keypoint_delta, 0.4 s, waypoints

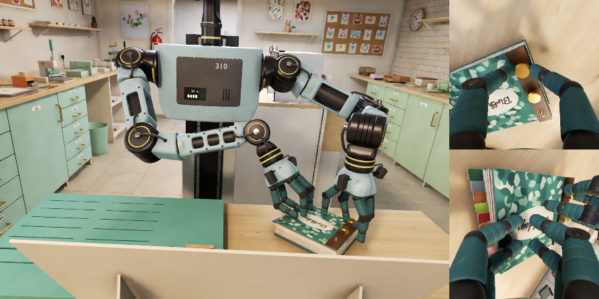R 205 387 668, 51 77 -39, 61 -64 -47, 7, tips 19 -9 129, 19 14 131, -19 14 131, -19 -9 129. L 302 383 618, 0 100 0, 43 0 -90, 14, tips 19 13 133, 19 -18 134, -19 -56 131, -19 56 131. Base. Camera 441, 1 33 94, 100 -4 0

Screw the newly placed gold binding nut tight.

R500504499497504502504496497t500494502i500499500m500500500r500496502 L500502500510500481492500519t500510497i500490500m500500500r500500500 B500500500
